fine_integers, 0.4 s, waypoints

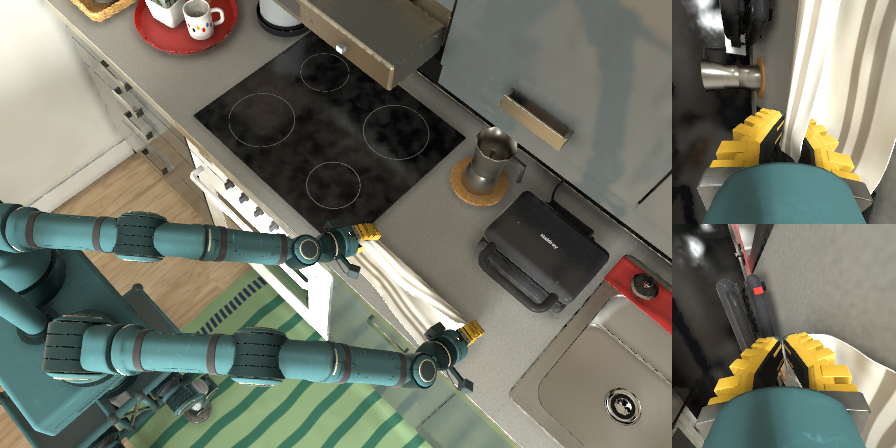R 681 -690 949, 90 -16 -39, -39 7 -92, 0. L 691 -371 950, 87 -31 -38, -36 13 -93, 0. Camera 170 -710 2226, 34 30 -89, 71 -71 3
68123,-69034,94862,-13855,16555,-10886,37,69110,-37068,95018,-12521,17864,-11969,28

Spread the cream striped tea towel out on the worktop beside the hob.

68120,-69013,94843,-13855,16555,-10885,0,69119,-37060,95020,-12522,17863,-11968,0
